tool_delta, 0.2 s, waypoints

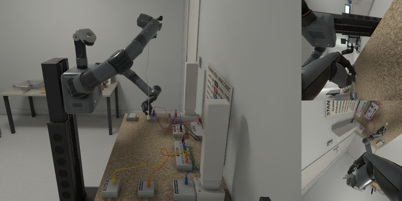R 20 81 1596, 12 -26 96, 13 96 24, 3, tips 15 32 123, 24 58 125, 6 45 63, -14 43 56. L -17 669 1586, 23 65 -72, 87 19 45, 0, tips 16 -42 121, 24 -51 122, 6 -44 71, -13 -40 63. Base. Camera 808, 0 34 94, 100 0 0

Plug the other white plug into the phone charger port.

R500500500500500500497t503509498i499490497m500500500r500500500 Lt501502502i500496503m500500505r500500505 B500500500
